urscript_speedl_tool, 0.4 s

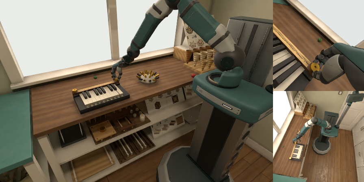R -134 504 949, -13 98 -12, -69 0 72, 15, tips 11 32 123, 25 64 126, 6 61 123. Base. Camera 574, 0 54 84, 100 0 0

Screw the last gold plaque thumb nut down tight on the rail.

speedl(in_tool([-0.001, 0.002, 0.000, -0.03, 0.13, 0.17]), a=5)
rq_move(254)
set_thumb([0.005, -0.002, 0.002])
set_index([0.000, 0.000, 0.000])
set_middle([0.000, 0.000, 0.000])
set_base([0.000, 0.000, 0.000])
